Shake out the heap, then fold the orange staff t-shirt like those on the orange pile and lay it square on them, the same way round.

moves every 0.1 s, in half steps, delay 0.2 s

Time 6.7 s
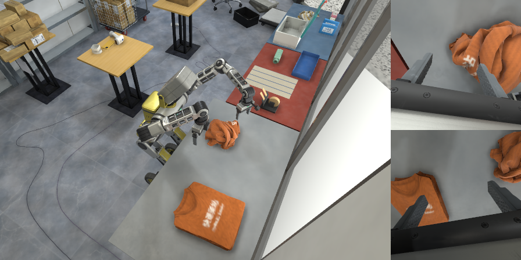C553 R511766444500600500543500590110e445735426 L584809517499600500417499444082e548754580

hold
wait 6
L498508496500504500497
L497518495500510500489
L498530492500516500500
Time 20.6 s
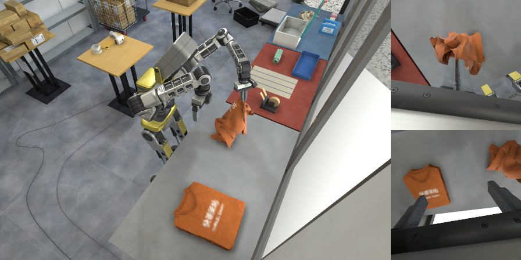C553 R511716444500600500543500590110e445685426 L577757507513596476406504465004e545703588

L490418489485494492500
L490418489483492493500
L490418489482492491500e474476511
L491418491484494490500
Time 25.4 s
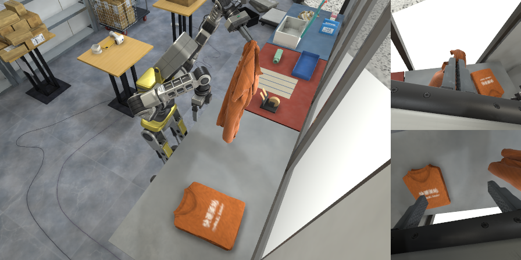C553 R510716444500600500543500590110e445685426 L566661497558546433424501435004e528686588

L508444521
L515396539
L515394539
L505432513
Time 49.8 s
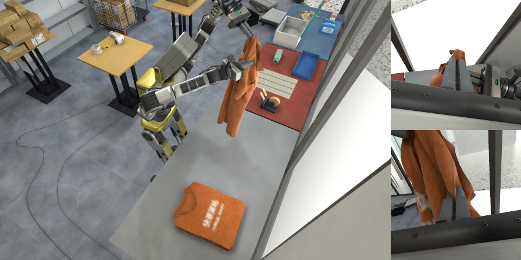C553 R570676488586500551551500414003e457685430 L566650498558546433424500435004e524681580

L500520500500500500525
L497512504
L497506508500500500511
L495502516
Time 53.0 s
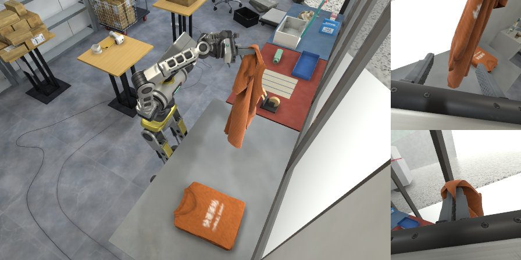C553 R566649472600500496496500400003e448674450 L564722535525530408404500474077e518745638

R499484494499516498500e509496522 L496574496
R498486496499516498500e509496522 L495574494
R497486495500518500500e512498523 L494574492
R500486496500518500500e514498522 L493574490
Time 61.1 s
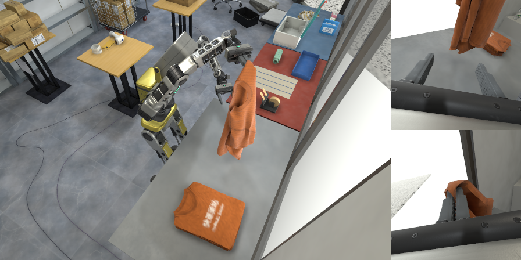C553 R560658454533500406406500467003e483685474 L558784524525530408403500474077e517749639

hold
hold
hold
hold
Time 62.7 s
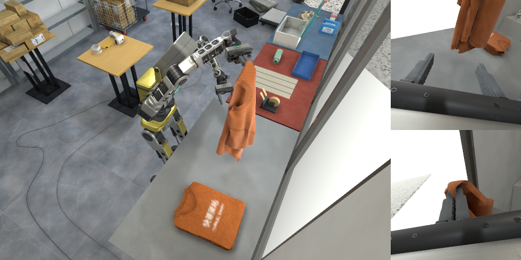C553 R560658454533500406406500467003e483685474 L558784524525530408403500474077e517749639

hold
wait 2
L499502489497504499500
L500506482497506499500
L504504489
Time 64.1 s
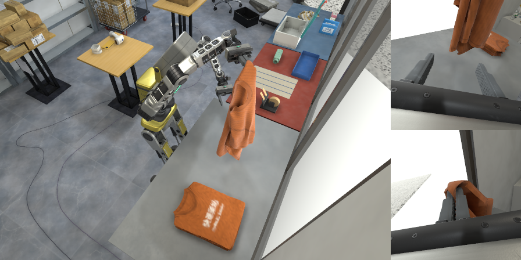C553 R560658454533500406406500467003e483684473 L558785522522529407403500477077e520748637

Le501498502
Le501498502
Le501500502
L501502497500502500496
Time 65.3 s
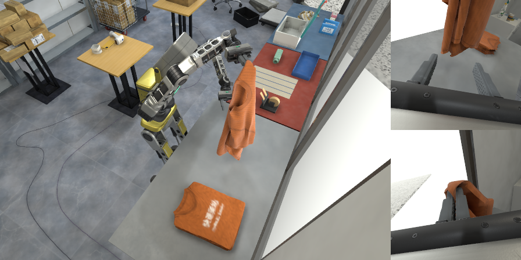C553 R560658454533500406406500467003e483685474 L559791508504521402400499495061e537755624

L502520452491518500500
L504522451491520500496
L506522450491520500500
L505522453491518500500
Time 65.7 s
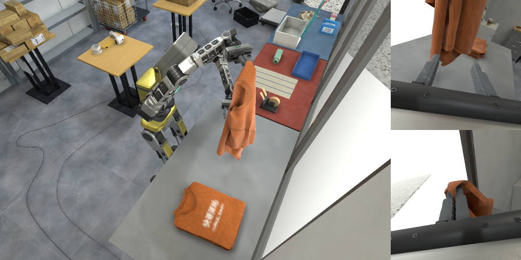C553 R560658454533500406406500467003e483685474 L560795496489513401401499511053e546762612

L503518458493516499500
L504516464494514501496
L503512471496510500500
L502508481497506499500
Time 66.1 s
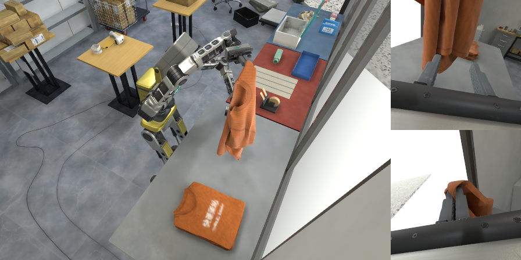C553 R560658454533500406406500467003e483685474 L561799486476507403403500525049e551768600

L500502491
L501500497500502500500
L500500500
hold
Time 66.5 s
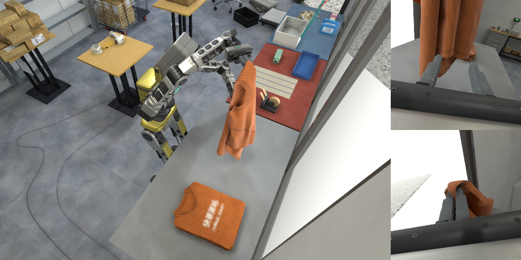C553 R560658454533500406406500467003e483685474 L562801482471505404404500529050e552769596

hold
hold
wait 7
L504500494498496501500
L504500487496492502497
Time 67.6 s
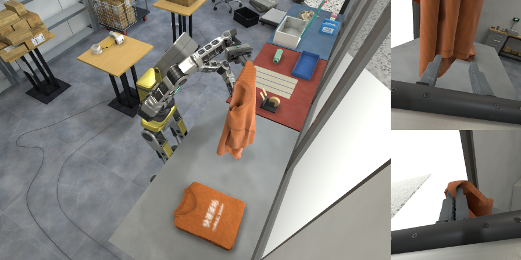C553 R560658454533500406406500467003e483685474 L562801482471505404404500529050e552769596

L505500479496488500500
L507500474496484500500
L505500470496484502500
L503500467496486502500
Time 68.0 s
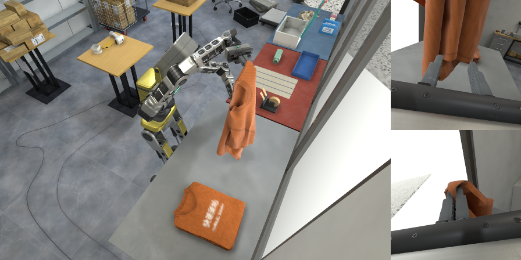C553 R560658454533500406406500467003e483685474 L563801478479502402402501521047e551773595

L501500466496492500500
L499502467
L496500471
L496500475
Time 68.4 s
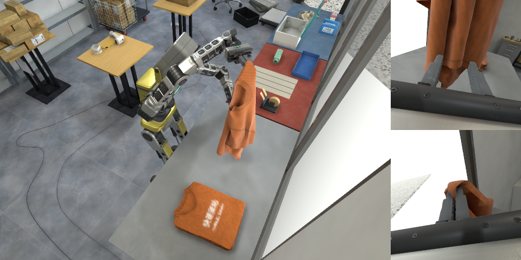C553 R560658454533500406406500467003e483685474 L563801471486499401401501514047e551778590

L497500481
L496500488
L499500494
hold
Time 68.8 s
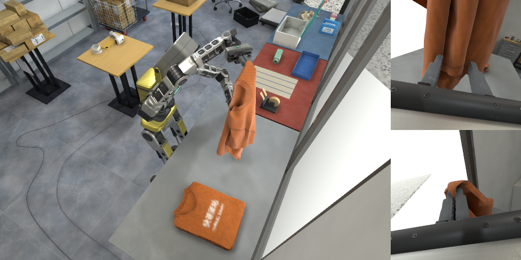C553 R560658454533500406406500467003e483685474 L563801466486499401401501514047e551779587

L500500500
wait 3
L500500500500500500484
hold
hold
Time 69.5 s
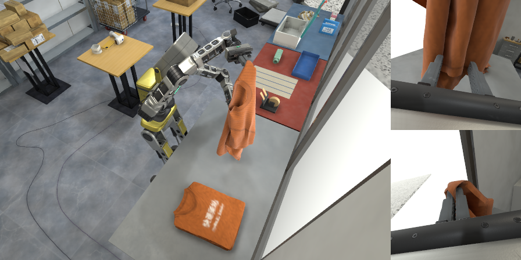C553 R560658454533500406406500467003e483685474 L563801466486499401401501514035e551779587

hold
L500500500500500500490
L500500500500500500485
hold
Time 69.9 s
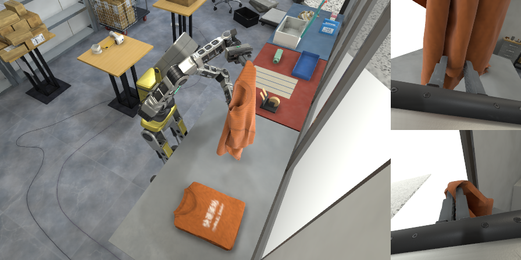C553 R560658454533500406406500467003e483685474 L563801466486499401401501514021e551779587

hold
L500500500500500500492
L500500500500500500492
L500500500500500500495
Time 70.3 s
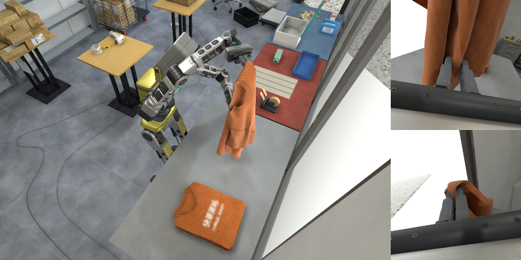C553 R560658454533500406406500467003e483685474 L563801466486499401401501514005e551779587

hold
hold
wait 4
R497500499502500499500 L503498510504498498500
R494500496504500496500 L507494523504496496500
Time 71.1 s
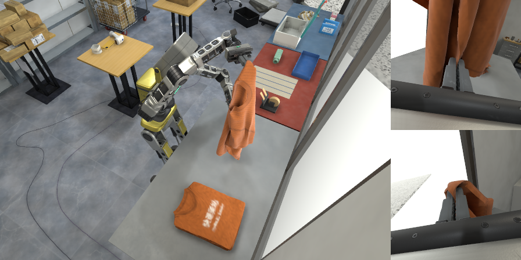C553 R560658454533500406406500467003e483685474 L563801466486499401401500514003e551779586

R491500496506498495500 L511492535505496493500
R490502494510498493500 L512488541509496491500
R487502493512498492500 L515484548511496490500e502454544
R487502491513498491500 L518482554510496488500e499450547
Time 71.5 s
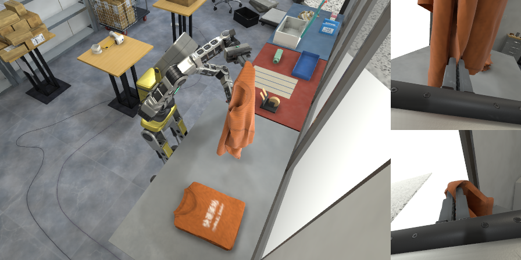C553 R558658453534504406406506466003e481684472 L565799473489505401401505511003e551775594

R486502489513498491500 L519480555512494487500
R487504491514498493500 L516478554512494487500
R487504491513498491500 L516476554512494487500
R487504491515498490500 L518474554512494487500
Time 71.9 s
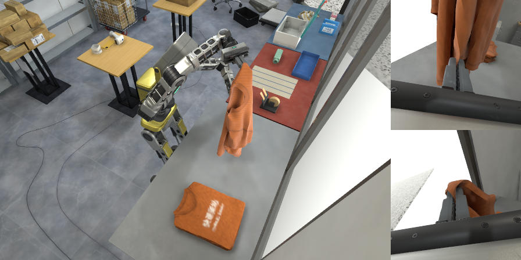C553 R555659451537511408407515465003e478682468 L569795485494514401401513508003e550764604

R487504491515498490500 L517472552512494487500
R487504491513498491500 L516472550512494489500
R485504492513498491500 L516470550512494489500
R487504491513498491500 L516468550512494487500
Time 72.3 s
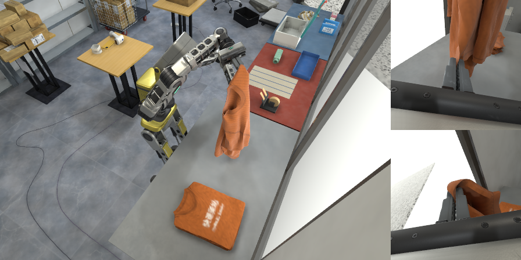C553 R552660449539519410410526466003e475680464 L573789497501524403402522504003e547753614

R487506491514498493500 L514468549512494487500
R487506491514498493500 L515468546512494487500
R487506491515498490500 L515466546512494487500
R487506493515498490500 L514464545512496487500
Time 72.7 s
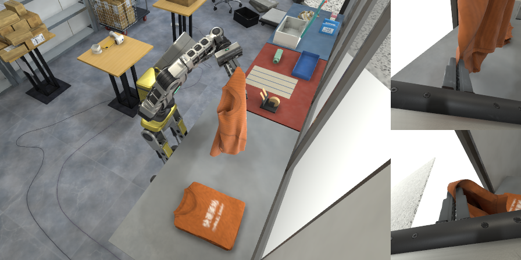C553 R549661447542526413412535468003e472679459 L576782508508532406405531502003e541743622

R487506493513498491500 L514462545512494487500
R487506493513498491500 L513460543512494487500
R487506491513498491500 L513458543512494487500e468504525
R487506491513498491500 L512460541512494489500e472518523
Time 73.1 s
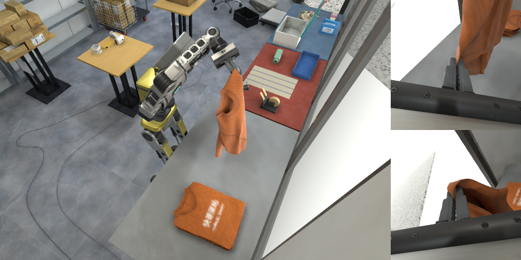C553 R546663445546532417416545471003e469679454 L579773518516539409408540501003e533738628

R487508493513498491500 L512458541512494489500e472516521
R487508493513498491500 L512456541513494487500e476512519
R487506491515498490500 L513454538513494487500
R487506491515498490500 L510456538512494487500
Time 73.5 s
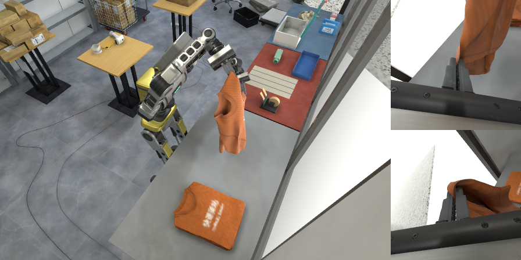C553 R544665444550537421420554474003e466679448 L582764527524545414412548501003e527742633

R487508491514498493500 L509454536512494487500
R487510493514498493500 L509452536512494487500
R487510493513498491500 L508452534512494487500
R487508493513498491500 L507452532512494487500
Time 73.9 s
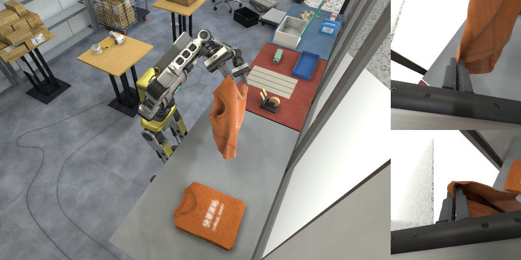C553 R540666442553542427424562480003e463680443 L584753536532550420417556502003e524743635

R487508491515498490500 L507450532512494487500
R487508491515498490500 L507448532512494487500
R487510493513498491500 L508448529512492487500
R487510493514498493500 L507448528512494487500
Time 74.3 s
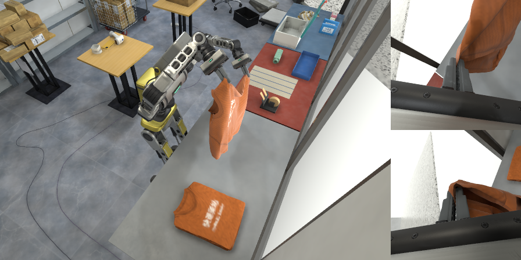C553 R538668440558546432429569486003e459681437 L586742543541554426423564504003e523742636

R487510493514498493500 L505446527512494487500
R487510493513498491500 L504444525512494487500
R487510491513498491500 L503446523512494487500
R487510491513498491500 L503444523512494487500
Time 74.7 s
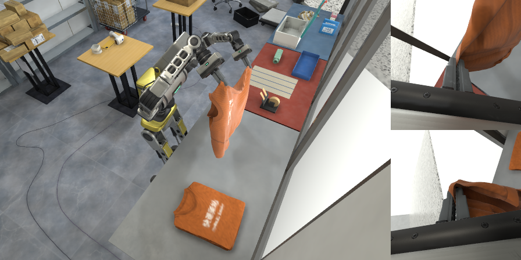C553 R535671439562548438434575492003e456684431 L587730549550556433429570506003e524739635

R487510493513498491500 L502442521512494487500
R487510493515498490500 L502442521512494487500
R487512493516498492500 L501442520512494487500e504468491
R487512493514498493500 L500440518512494487500e502462490
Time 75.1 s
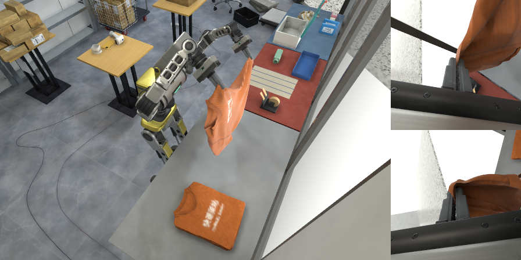C553 R532673437567550445440580500003e452687426 L588718554558556441436576509003e526734633

R487510493513498491500 L499438516511492486500e504466489
R487510493513498491500 L499440516512492487500e512468483
R487512491513498491500 L497438513513494487500
R487512491513498491500 L498438510513494487500
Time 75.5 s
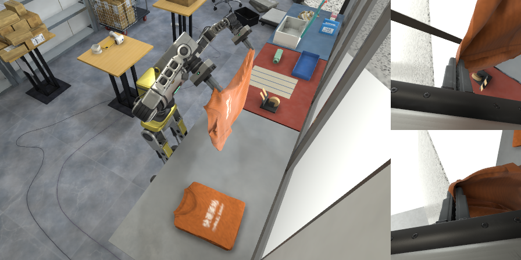C553 R529676435571551452445583507003e449690421 L587704558566555449443581513003e528726630

R487512493515498490500 L496436509512492487500
R487512493515498490500 L495438507512494487500
R487512493512498494500 L496442504510494488500e509468478
R490510494511498495500 L495450503508494489500
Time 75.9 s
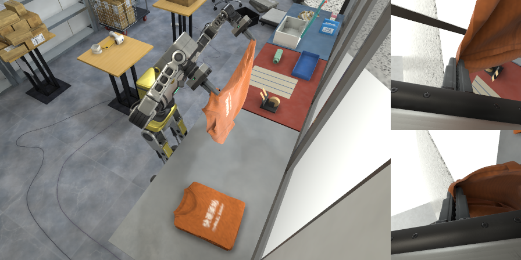C553 R526678434576550458452586516003e445695415 L587690560573553457450585519003e529717625

R494508496509500495500 L496462502507496492500
R495506498505500497500 L496470502505498493500
R496502500503500496500 L498486501
hold
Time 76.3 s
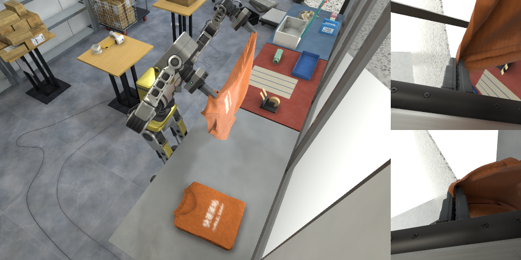C553 R525680433578550462454586521003e443698413 L586681560578550462455586522003e530712621

hold
hold
hold
hold
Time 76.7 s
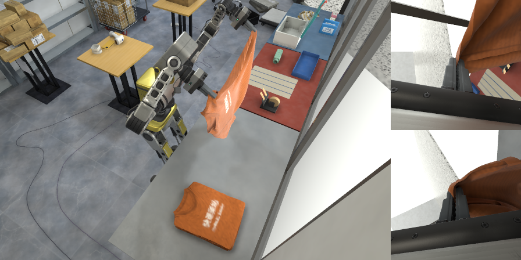C553 R524680433578550462455587522003e442698412 L586681560578550463455587522003e530712621

hold
hold
hold
hold
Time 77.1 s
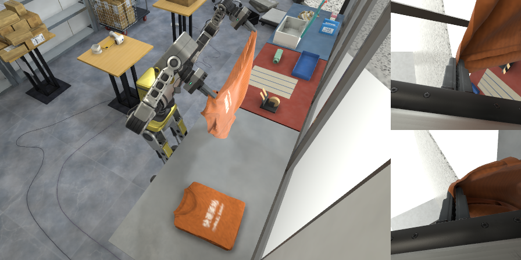C553 R524680433578550462455587522003e442698412 L586680560578550462455587522003e530712621

hold
hold
hold
hold
L500498500
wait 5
R500498500 L500502500
R504494503496498500500 L500512500497500504500
R508490507489496501500 L502526499492502506500
R513484512485494501500 L502542495488504511500
R516480514480494501500 L501552493485504514500
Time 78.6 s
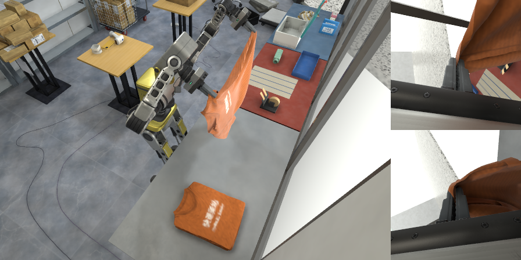C553 R525679433579549462454587517003e443697413 L586683560577551461453586520003e530714622

R519476515477492503500 L499560489481504516500
R521474519474492502500 L497566486478504518500
R522474520472492503500e509480522 L497570481479504520500
R521476519472490503500 L496568479479504520500
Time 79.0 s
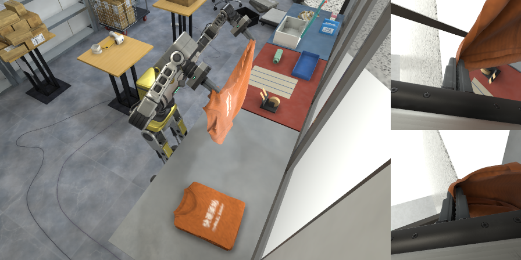C553 R529674437580543459452588500003e447694417 L586697557569554451443582510003e530723627

R520474517473490500500 L495566478479506520500
R521476519473490500500 L494566476479506520500
R520478521474492502500 L493566477479504520500
R519478520474492502500 L493564477479504520500
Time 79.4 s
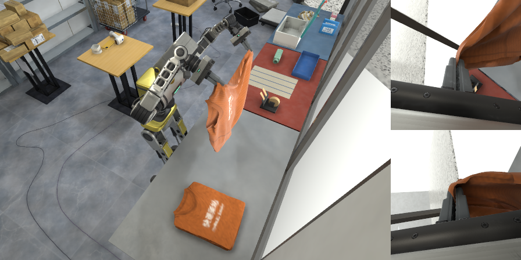C553 R534669441583536456452585478003e449690421 L585712552559555440431573499003e528732631

R519478520472490503500 L494562474479506520500
R519478520472490503500 L493562472479506520500
R517480520473492500500 L493562472480504519500
R517480520473490500500 L491560473481504516500
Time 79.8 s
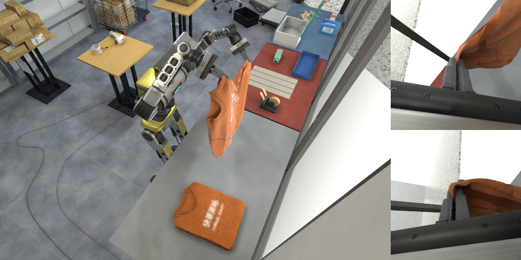C553 R538664445585529455452577458003e452688425 L583726547548552429421561491003e524739635

R517480520472490503500 L489558470481504516500
R517482520472490503500 L490558467483504515500
R517482520474490502500 L490560462483504515500
R516484519474492502500 L486558460483504515500
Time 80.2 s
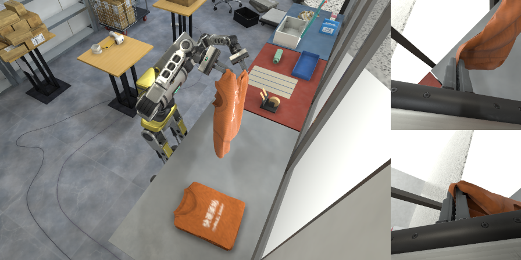C553 R542660450588521456454565439003e454686427 L581739540540547421414549486003e521744636

R515484521471492501500 L485556458483504515500
R515482521473490500500 L484556454483504515500
R514484520474490502500 L482556451483504515500
R514486520472490503500e501494511 L481556449483504515500
